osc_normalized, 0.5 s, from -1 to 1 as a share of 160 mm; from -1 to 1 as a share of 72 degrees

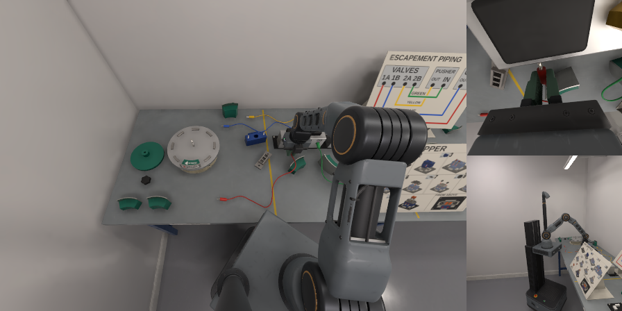R 474 234 62, -1 -1 -100, 58 -81 0, 12. Base. Head 35 60. Camera -6 205 734, 41 29 -87, 57 -82 0

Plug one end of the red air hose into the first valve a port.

[0.035, 0.083, -0.031, 0.000, 0.000, 0.000, 1.00, 0.000, 0.000, 0.000, 0.000, 0.000]
